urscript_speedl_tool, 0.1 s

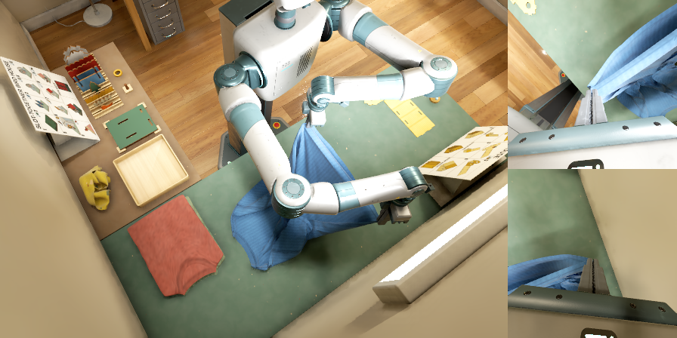R 446 1151 249, 1 98 -21, 5 -21 -98, 2. L 219 1151 620, 0 100 8, 5 8 -100, 3. Base. Camera 1452, 1 94 35, 100 -1 0

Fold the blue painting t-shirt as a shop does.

speedl(in_tool([0.000, 0.000, 0.000, -0.01, 0.02, -0.03]), a=5) # right
rq_move(250) # right
speedl(in_tool([0.000, 0.000, 0.000, 0.00, 0.00, 0.00]), a=5) # left
rq_move(250) # left
set_base([0.000, 0.000, 0.00])
